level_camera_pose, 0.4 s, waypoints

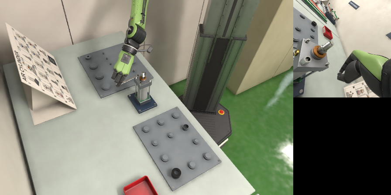R -98 749 699, -37 92 -15, -15 -21 -97, 0, tips 16 35 125, 16 56 126, 6 44 67, -10 42 60. Base. Camera 881, 2 77 64, 100 -3 0
R475687425463592485485479403000t500500500i500500500m500500500r500500500 B500500500

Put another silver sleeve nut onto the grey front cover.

R501668416467594495467483407000t500507498i501494499m500500501r500499501
